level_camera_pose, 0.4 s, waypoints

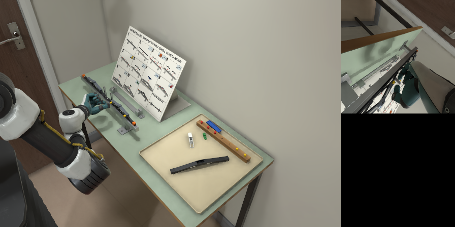R -274 813 944, 81 11 57, -58 31 75, 7, tips 18 31 106, 18 62 107, 6 43 73, -10 41 65, -21 38 59. Base. Camera 916, 0 68 73, 100 0 0
R431703486581511557442531575007t500500500i500500500m500500500r500500500l500500500 B500500500

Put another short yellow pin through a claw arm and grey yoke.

R440695482586539533460510591007m500500501l500501500
